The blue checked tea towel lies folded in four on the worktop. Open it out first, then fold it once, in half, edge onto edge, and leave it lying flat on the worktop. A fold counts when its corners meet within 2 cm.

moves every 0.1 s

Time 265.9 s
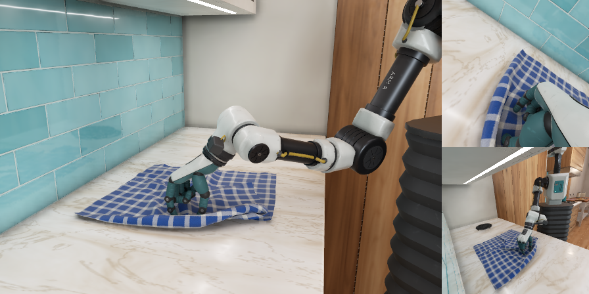C516 R481587435497599487403500525025t515519624i515574625m506544574r490540566l478539559e581557460

R502481502497498501500t500499500i500502499
R502470512498497502500i500501500
R503467522498497502500
R503468534500497502500
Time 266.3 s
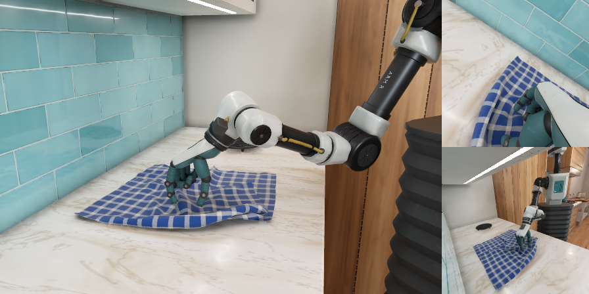C516 R482580437496599484402499522028t515517624i515577625m506544574r490540566l478539559e580557467

R502472542501497501500
R501480546503497500500
R501486547504497499500
R500492544504497499500
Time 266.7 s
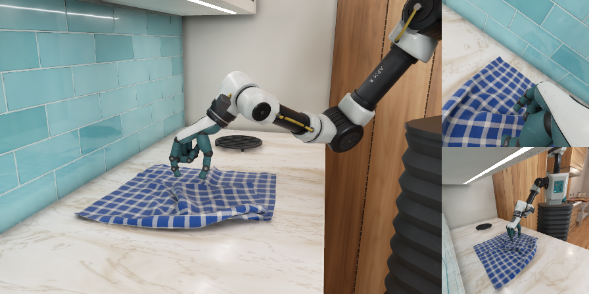C516 R482570457495599487402498518028t515517624i515577625m506544574r490540566l478539559e578550490

R500496539503498498500
R500499533503498498500
R500499527503499498500
R500499516
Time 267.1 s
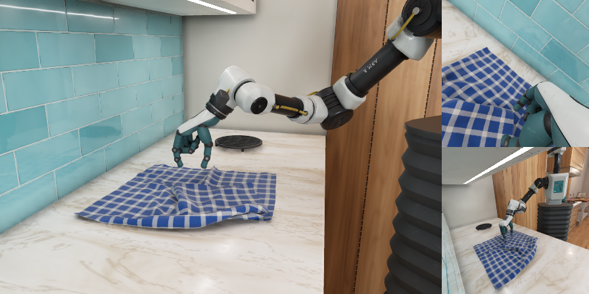C516 R482570472498600491401500515028t515517624i515577625m506544574r490540566l478539559e578540508

hold
hold
hold
R510500505505502499500t500510500i500490500
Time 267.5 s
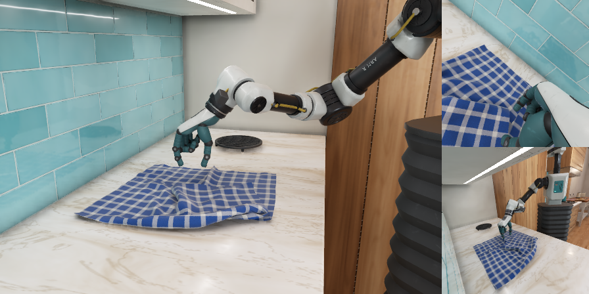C516 R482570473499600491401500515028t515517624i515577625m506544574r490540566l478539559e578539510

R522501513510505497500t500508499i501492499m500500499r500500499
R531501518513508497500t500503500i500496500m500499500r501500500
R536501521515509496500t500502500i500497500r500500501
R538503522516510496500r500500501
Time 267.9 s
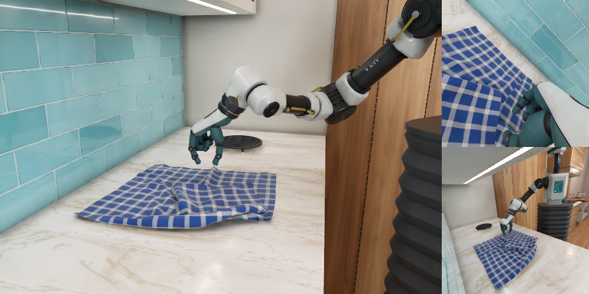C516 R493571480503600507403501524018t515524624i515569625m507543574r491540566l478539559e583538513

R539504523516510496500i500497500
R541506524515511496500t500504500i500495499r500500499
R543507525515511496500t501515496i502484495m500500498r500500497l501500498
R542511524513511496500t500503499i500496499m500501500r500500499l501500500
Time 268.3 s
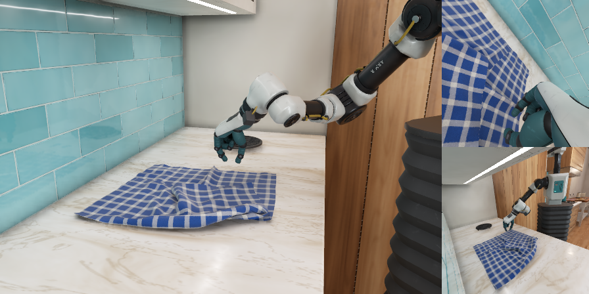C516 R507573490509597524407499536011t515527624i515564625m507543574r490540566l478539559e591539517

R540514522512510495500t501509498i501492498m500501498r500500498l500500498
R535517519508509495500t499493503i498510503m500500501r500500501l500500501
R528519515505508496500t499494502i499508502
R519520510503506498500
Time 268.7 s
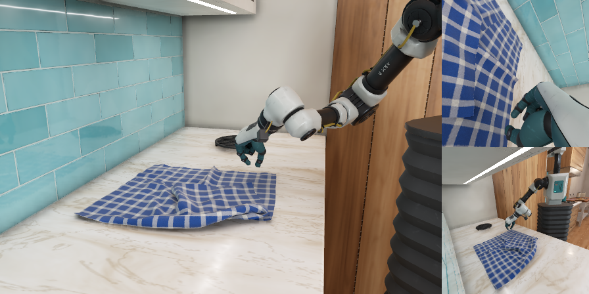C516 R524580500519591536413499549008t515530624i515564625m507543574r490540565l479539559e600541519

R511520505501504498500r500500501
R506518502499503499500
R502514500498502499500
R500507499
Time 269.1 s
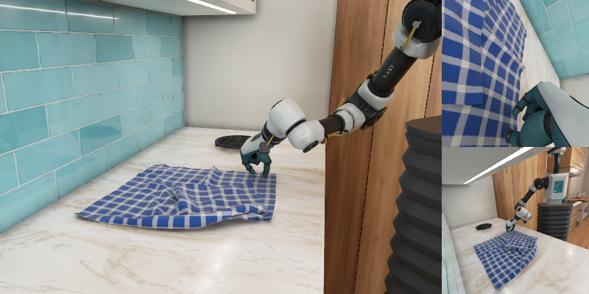C516 R527587502522591534415500553012t515528624i515566625m507543574r490540566l479539559e604543517

R500502498
R502501497
R504501495t501499500
R508501493
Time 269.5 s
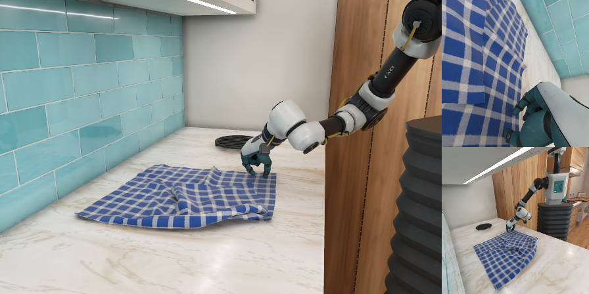C516 R528588501522591534416500553013t515528624i515568625m507543574r490540566l479539559e605544516

R513501490
R517501487i501497500
R518501484t500503500i501495499
R518501483t501507499i502491498m500500498r500500498l500500498
